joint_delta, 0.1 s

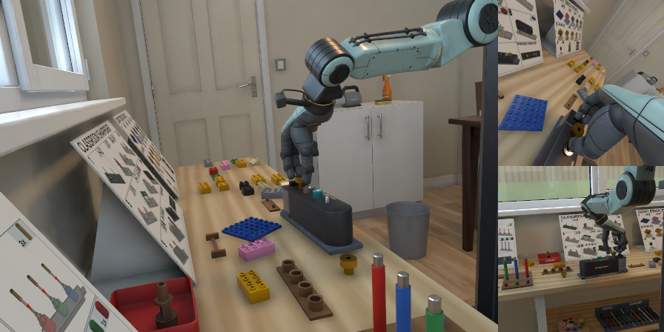R joints 6 5 82 -37 -90 95, 486 -168 115, -1 1 -100, -18 -98 0, 39, tips 20 27 149, 30 85 150, 8 85 149, -13 48 79. Torso joints 808. Base. Camera 955 542 325, -42 -88 -21, -89 45 -9

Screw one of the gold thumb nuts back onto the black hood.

R516437572506626325501t500500500i500500500m500500500r500500500 B500500500
